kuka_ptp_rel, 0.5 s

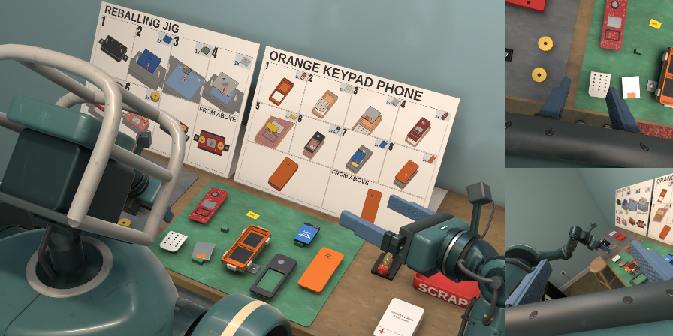R joints 21 40 28 118 -57 88 -9, 364 -255 359, 24 97 -7, 90 -25 -35, 110. L joints 36 42 -36 126 -140 103 50, 449 210 93, 43 1 -90, 0 -100 -1, 50. Torso joints 380. Camera -431 -522 1105, 67 39 -63, 49 -87 -1

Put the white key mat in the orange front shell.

R: PTP_REL {A1 -0.04, A2 -0.03, A3 0.00, A4 0.05, A5 -0.03, A6 -0.01, A7 0.00}
L: PTP_REL {A1 2.53, A2 -0.59, A3 -6.89, A4 -1.69, A5 -1.42, A6 -2.12, A7 6.04}
